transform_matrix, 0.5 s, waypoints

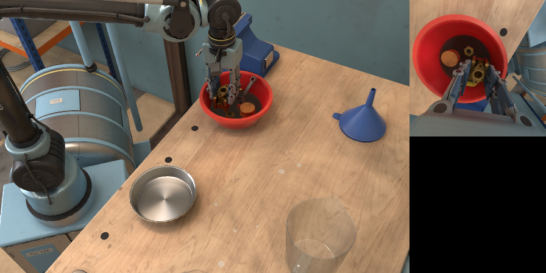R 264 525 942, 0 -1 -100, -61 -79 0, 39. Camera 1053 351 1701, -65 9 -76, 22 97 -7
matrix: 0.795 -0.607 0.004 0.264 -0.607 -0.795 -0.006 0.525 0.007 0.003 -1.000 0.942; gripper: 0.039

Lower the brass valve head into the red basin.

matrix: 0.795 -0.607 0.004 0.263 -0.607 -0.795 -0.006 0.527 0.007 0.002 -1.000 0.956; gripper: 0.045
